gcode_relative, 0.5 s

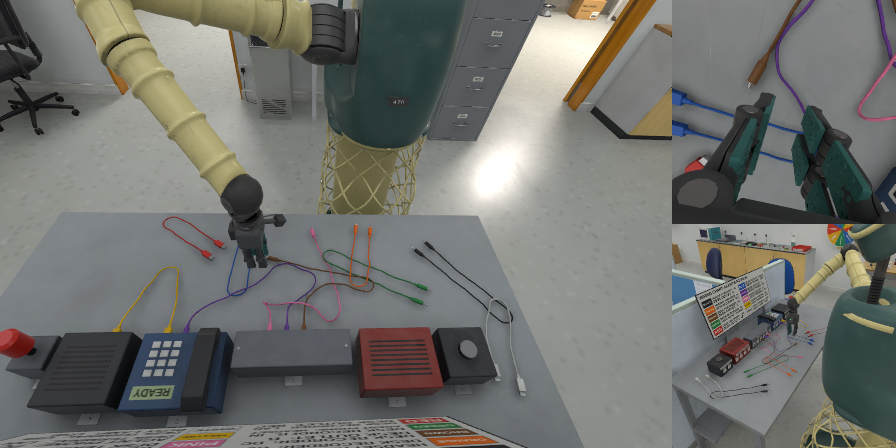R 567 -389 905, 0 0 -100, 100 4 0, 29. Base. Camera 1024 -234 1593, -64 7 -77, 3 100 6

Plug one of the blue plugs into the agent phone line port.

G91 G1 X-28.8 Y-9.3 Z-4.0 A0.1 B-0.1 C20.4 S33.2
